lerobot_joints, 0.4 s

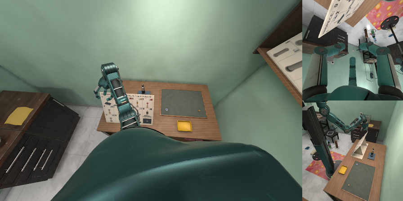R joints -4 37 95 15 -101 -145, 561 134 1148, -18 52 -84, -94 17 30, 44, tips 0 -31 153, 26 15 153, -26 15 153. Torso joints 834. Base. Camera 100 -26 1714, 48 -19 -86, -36 -93 0
{"j1.pos": -3.5, "j2.pos": 36.7, "j3.pos": 95.1, "j4.pos": 15.0, "j5.pos": -101.1, "j6.pos": -144.8, "grip.pos": 30, "thumb_x.pos": 0.0, "thumb_y.pos": -30.9, "thumb_z.pos": 153.0, "index_x.pos": 26.3, "index_y.pos": 15.2, "index_z.pos": 152.9, "middle_x.pos": -26.3, "middle_y.pos": 15.2, "middle_z.pos": 152.9, "t1.pos": 834.3, "forward.pos": 0.0, "left.pos": 0.0, "turn_left.pos": 0.0}

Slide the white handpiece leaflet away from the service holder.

{"j1.pos": -3.8, "j2.pos": 36.5, "j3.pos": 95.4, "j4.pos": 14.9, "j5.pos": -101.2, "j6.pos": -144.7, "grip.pos": 30, "thumb_x.pos": 0.0, "thumb_y.pos": -30.9, "thumb_z.pos": 153.0, "index_x.pos": 26.8, "index_y.pos": 15.0, "index_z.pos": 153.0, "middle_x.pos": -26.7, "middle_y.pos": 15.0, "middle_z.pos": 152.9, "t1.pos": 834.3, "forward.pos": 24.2, "left.pos": -2.1, "turn_left.pos": -10.6}
